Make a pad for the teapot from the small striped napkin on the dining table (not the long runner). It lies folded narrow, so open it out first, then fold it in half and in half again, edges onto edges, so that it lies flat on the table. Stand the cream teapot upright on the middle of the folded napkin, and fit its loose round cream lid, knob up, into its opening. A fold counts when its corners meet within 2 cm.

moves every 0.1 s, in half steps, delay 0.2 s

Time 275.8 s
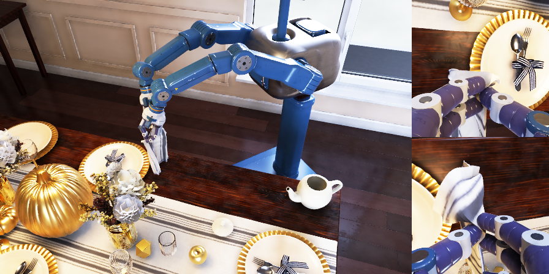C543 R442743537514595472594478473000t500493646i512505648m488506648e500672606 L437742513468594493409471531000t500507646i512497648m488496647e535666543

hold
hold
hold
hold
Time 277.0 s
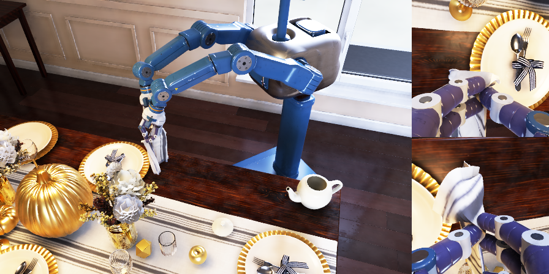C543 R442743537514595472594478473000t500493646i512505648m488506648e500672606 L437742513468594493409471531000t500507646i512497648m488496647e535666543

hold
hold
R540524513505498489500 L532520501501500492500
R557534510505498483500 L548528495504500486500
R567542506504498482500 L557534490505500485500
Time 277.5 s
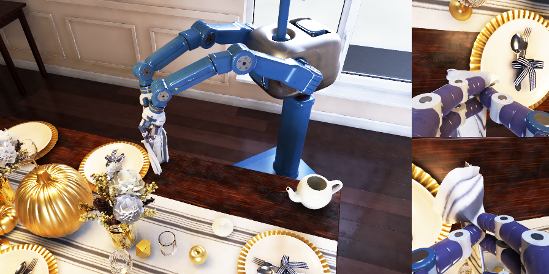C543 R443743536516595473593477473000t500493646i512505648m488506648e500673605 L438742513469595493409472531000t500507646i512497648m488496647e535666543

R571546503502498481500 L561538490505500483500
R574546502502496481500 L563538491504500480500
R574548502502496481500 L563540491504500480500
R571550503501498478500 L561544490505500483500
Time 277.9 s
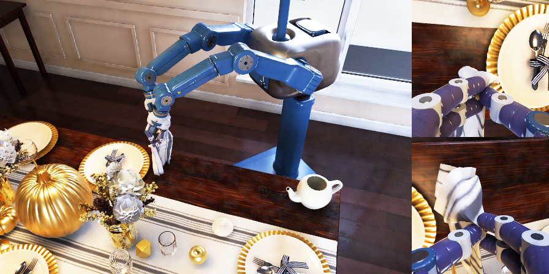C543 R452749534525593473591468474000t500493646i512505648m488506648e501675603 L446747511477597496407480530000t500507646i512497648m488496647e536664541

R571554503501498478500 L562548488506500485500
R574558502502496477500 L562552488506500487500
R572556501500496476500 L558550488503500488500
R569554502499498478500 L551544490502500490500
